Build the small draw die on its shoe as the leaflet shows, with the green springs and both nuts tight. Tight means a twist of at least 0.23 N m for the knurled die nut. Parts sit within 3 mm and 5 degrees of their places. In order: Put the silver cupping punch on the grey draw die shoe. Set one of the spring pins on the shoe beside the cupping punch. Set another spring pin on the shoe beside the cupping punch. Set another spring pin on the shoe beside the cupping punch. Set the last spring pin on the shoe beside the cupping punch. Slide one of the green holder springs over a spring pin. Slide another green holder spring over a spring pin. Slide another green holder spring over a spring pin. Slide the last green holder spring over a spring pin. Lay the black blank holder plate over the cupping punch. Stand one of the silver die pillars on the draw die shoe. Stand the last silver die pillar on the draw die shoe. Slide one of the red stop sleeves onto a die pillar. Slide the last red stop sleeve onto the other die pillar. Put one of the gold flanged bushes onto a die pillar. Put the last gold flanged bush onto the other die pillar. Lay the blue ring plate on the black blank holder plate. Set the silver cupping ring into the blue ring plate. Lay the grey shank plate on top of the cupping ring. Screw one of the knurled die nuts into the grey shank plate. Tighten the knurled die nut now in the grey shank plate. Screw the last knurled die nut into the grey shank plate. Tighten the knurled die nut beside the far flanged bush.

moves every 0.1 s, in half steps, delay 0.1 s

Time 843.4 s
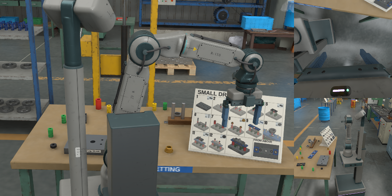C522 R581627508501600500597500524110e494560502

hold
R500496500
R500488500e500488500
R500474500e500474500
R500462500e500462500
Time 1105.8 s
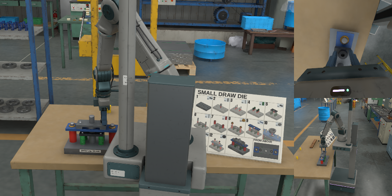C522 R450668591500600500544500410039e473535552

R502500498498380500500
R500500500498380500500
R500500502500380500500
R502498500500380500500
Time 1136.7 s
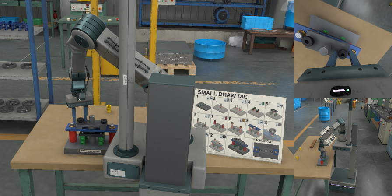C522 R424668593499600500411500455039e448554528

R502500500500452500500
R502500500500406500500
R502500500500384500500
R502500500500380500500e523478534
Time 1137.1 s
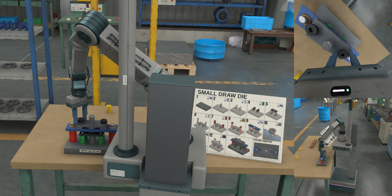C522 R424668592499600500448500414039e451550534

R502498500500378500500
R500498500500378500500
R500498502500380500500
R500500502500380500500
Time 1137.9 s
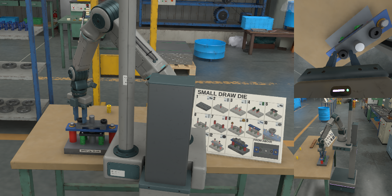C522 R423668591500600500590500456039e461543548

R502500500500378498500
R500500500498380500500
R500500500498380500500e521496534
R500500500500380500500
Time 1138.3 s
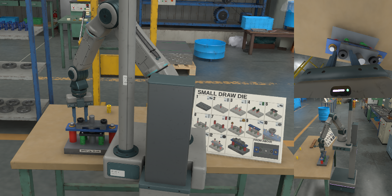C522 R424668591501600500585499552039e467541558

R500502498500380500500
R502502498500380500500
R502500500500380500500
R500498498500380500500
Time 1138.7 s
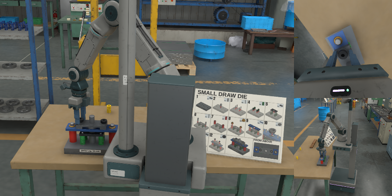C522 R425668591500600501514499599039e472541566

R500498500500380500500
R500500502500380500500
R500500502500380500500
R500500500500380500500
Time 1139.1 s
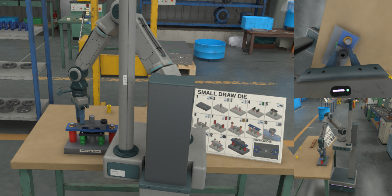C522 R425668592500600501432499573039e478543574

R500500500500380500500e521510534
R500500500500380500500
R500500500500378500500
R502500500500380500500
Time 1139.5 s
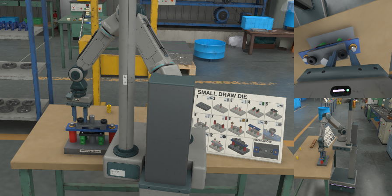C522 R425668592500600500400500505039e481544580

R500500500500380500500
R500500500500388500500
R500498500500428500500
hold
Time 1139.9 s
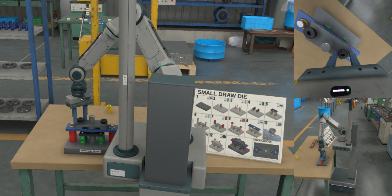C522 R424668593499600500431500428039e487549589

R500500498500496500500
hold
R500500500500500500461
hold
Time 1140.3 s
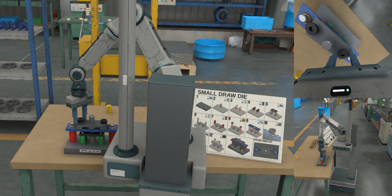C522 R424668593500600500432500426033e487549589

hold
hold
R500500500500510500500
R502500500500550500500
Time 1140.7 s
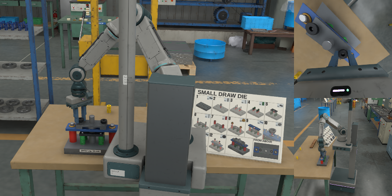C522 R424668593500600500431500428028e487549589

R502500500500594500500
R502500500500616500500
R502500498500620500500e472480454
R502498498500620500500
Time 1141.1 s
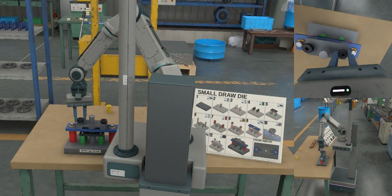C522 R425668593499600500400499496028e482545582

R502498498500620500500
R500500498500620500500
R500500498500620500500
R498500498500622500500
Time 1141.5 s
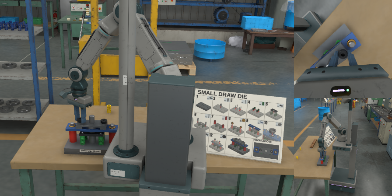C522 R425668592500600501434499575028e477543574

R498500498500622500500
R498500500500620500500
R498500500500620500500
R498500502500620500500
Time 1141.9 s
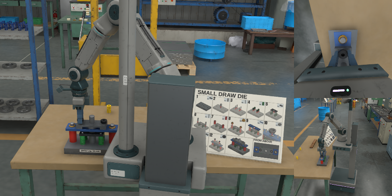C522 R425668591500600500516500599028e472541566

R498498502500620500500e472498458
R498498502500620500500
R498498500502620500500
R498500502502620500500
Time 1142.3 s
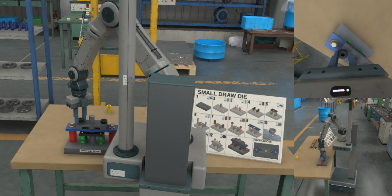C522 R424668590501600500586499551028e467541558

R498500502500622500500
R498502502500622500500
R498502502500620500500
R500502502502620500500
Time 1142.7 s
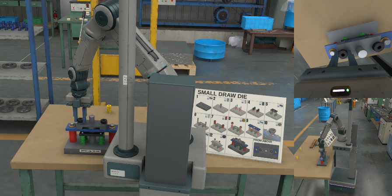C522 R423668591500600499594499465028e462543550

R500502500502620500500
R500500500500620500500
R500500502500620500500
R502500502500620500500e470522455
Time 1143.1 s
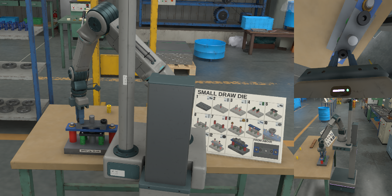C522 R423668592500600499533499405028e457545542

R502500502500620498500
R502500500500622498500
R502500500500622500500
R502500500500620500500
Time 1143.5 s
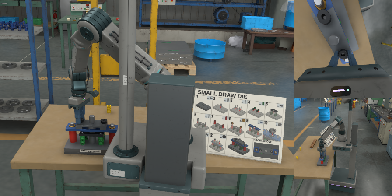C522 R424668593499600499447499415028e451550533

R500500500500612500500
R500500500500572498500
hold
R500500500500504500500
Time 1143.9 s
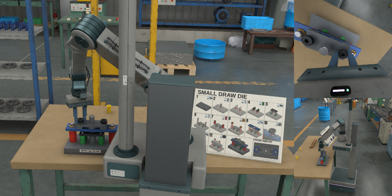C522 R424668593499600500411499454028e448554529

hold
hold
R500500500500500500515
R500500500500500500510
hold
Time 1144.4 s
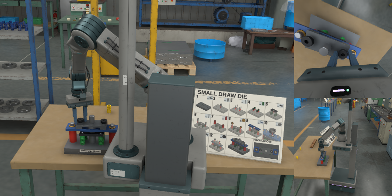C522 R424668593499600500411499455038e448554529

hold
R502500500500490500500
R502500500500450500500
R500500500500408500500
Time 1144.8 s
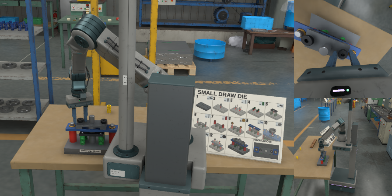C522 R424668593500600500419499442038e449553530

R500498500500386500500
R502500500500380500500e523476532
R502500500500380500500
R502500498500380500500
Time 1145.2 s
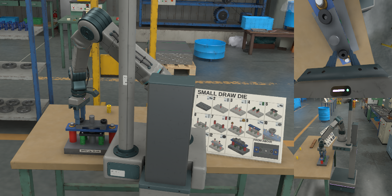C522 R423669592500600500480500402038e452549536

R502498500500380502500
R500498500500380500500
R500498500500382500500
R500500498498382500500
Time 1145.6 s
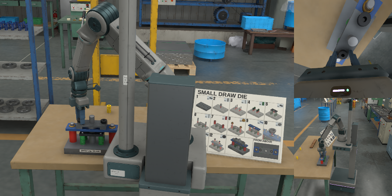C522 R423668591500600500570500429038e459544546

R500500500498380500500
R500498500500380500500
R500498500500380500500
R500500498500382500500e521496530
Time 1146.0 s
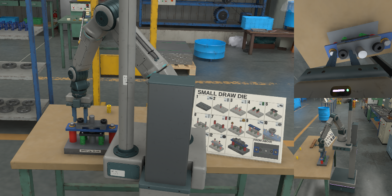C522 R424668590501600500600499509038e465542554

R500500500500382500500
R500500500500380500500
R500500500500380500500
R500500500500382500500
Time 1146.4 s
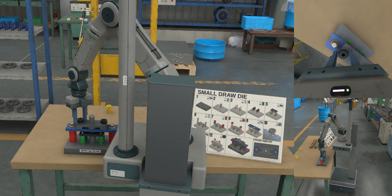C522 R424668590500600500565499576038e468541559

R500500500500382500500
R500500500500380500500
R502500500500380500500
R502500500500380500500
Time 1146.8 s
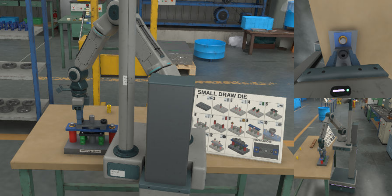C522 R425668591500600501473499596038e475542569

R500500500500382500500e519508534
R500500502500382500500
R500500500500380500500
R500500500500380500500
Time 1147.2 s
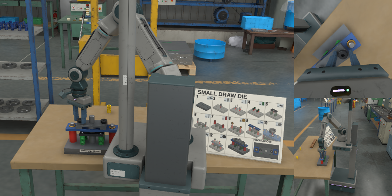C522 R425668592500600500414499551038e478543575

R500500500500382500500
R502500500500382500500
R500500502500380500500
R500500502500388500500
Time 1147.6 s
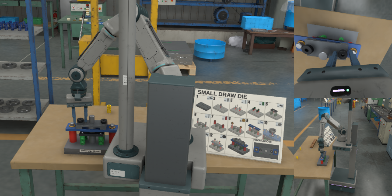C522 R424668593500600500410500456038e485548586

R500498502500430500500e512510519
R500500500500474500500
hold
hold
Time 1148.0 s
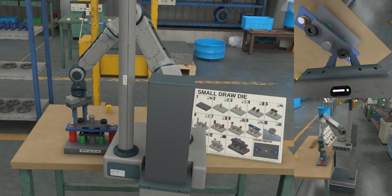C522 R424668593500600500429500430038e486549588

R502498500500500500461
hold
hold
R500500500
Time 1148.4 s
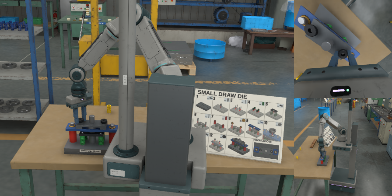C522 R424668593500600500429500430028e487549588

R500500500500510500500
R502500500500550500500
R502502500500594500500
R502502498500616500500
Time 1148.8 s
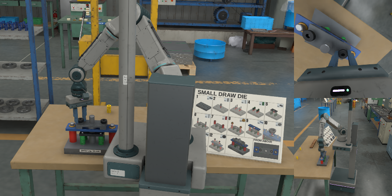C522 R424668593500600500409500459028e485547585

R502500498500620500500
R500500498500620500500
R500500498500622500500
R500500498500622500500
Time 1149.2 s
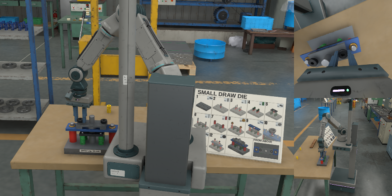C522 R425668592500600500410500544028e480544578

R500500500500620500500e472488454
R500500500500620500500
R500500500500620500500
R498500500500622500500
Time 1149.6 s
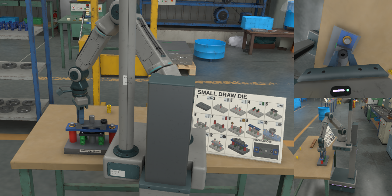C522 R425668591500600500477500597028e474542569

R498500500500622498500
R498500500500620500500
R498502500500620500500
R498502500500620500500
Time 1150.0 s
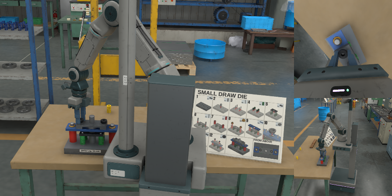C522 R425668590500600500561500579028e469541561

R498502502500620500500
R500500502500620500500
R500500502502622500500
R500500502502622500500
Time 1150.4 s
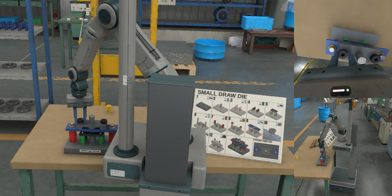C522 R423668590500600500600500502028e464542554

R500502502500620500500
R500502502500620500500e470514459
R500502502500620500500
R502502502500622498500
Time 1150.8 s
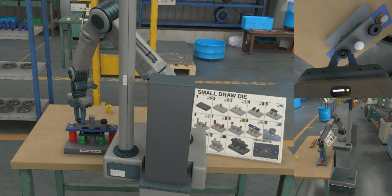C522 R423668591500600499573500432028e460544547

R502500502500622498500
R502500500500620500500
R502500500500612500500
R502500500500572500500
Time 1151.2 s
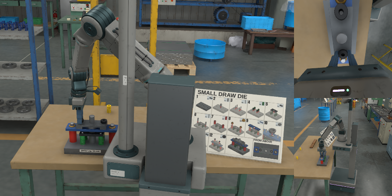C522 R423669592499600499494499400028e455547539

hold
hold
R502500500500504498500
hold
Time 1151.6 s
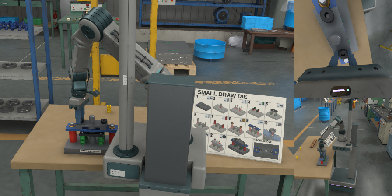C522 R423669592499600500475499403028e453548536

hold
R502500500500504500514
R502500500500504500511
hold
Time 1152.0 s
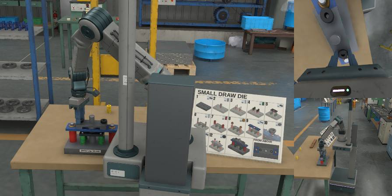C522 R423669592500600499473499404039e453549536

hold
hold
hold
R502480498
R502460498500498500500
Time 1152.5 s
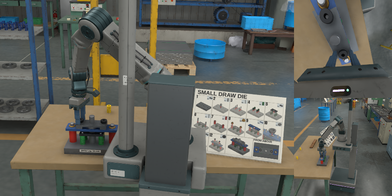C522 R424668592500600499472499404039e453548536

R502452498500490500500
R500454500500480500500
R500454500500472500500
R500450502500466500540
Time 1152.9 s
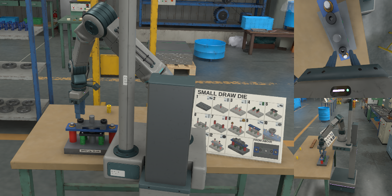C522 R423659592500600499482499402039e459542534

R500448502500464500540e528476493
R502450502500466500540e526476494
R502456500500468500538
R500462500500472500500
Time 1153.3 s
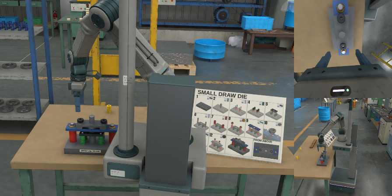C522 R423648592500600500507500400096e465537533

R500472502500478498500
R500480500500484498500
R500486500500488500500
R500490498
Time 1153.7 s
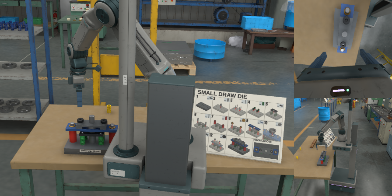C522 R423643592500600500521500402110e467535533

R500496500500498500500
hold
R500500500
hold
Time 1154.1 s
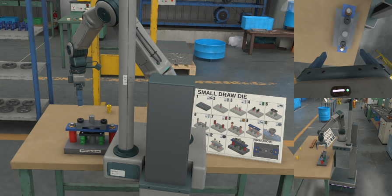C522 R423642592500600500524500403110e468534533

hold
hold
hold
hold
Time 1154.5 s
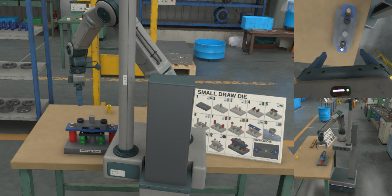C522 R423642592500600500524500403110e468534533

hold
hold
hold
